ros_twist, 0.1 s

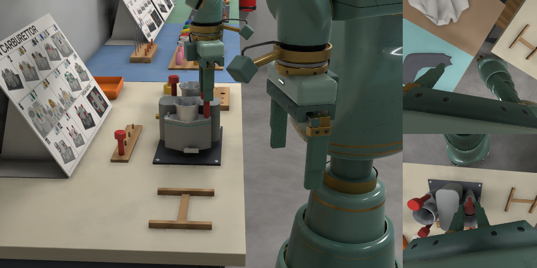R 342 -40 152, 0 0 -100, -2 100 0, 23. L 335 430 222, 0 0 -100, 0 -100 0, 110. Base. Camera 590 1008 529, -20 -89 -40, -98 22 -1

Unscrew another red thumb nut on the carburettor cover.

right_twist: {linear: {x: 0.003, y: 0.002, z: 0.003}, angular: {x: -0.02, y: 0.01, z: 2.01}}
right_gripper: {position: 0.017}
left_twist: {linear: {x: 0.000, y: 0.000, z: 0.000}, angular: {x: 0.00, y: 0.00, z: 0.00}}
left_gripper: {position: 0.110}
cmd_vel: {linear: {x: 0.000, y: 0.000}, angular: {z: 0.00}}
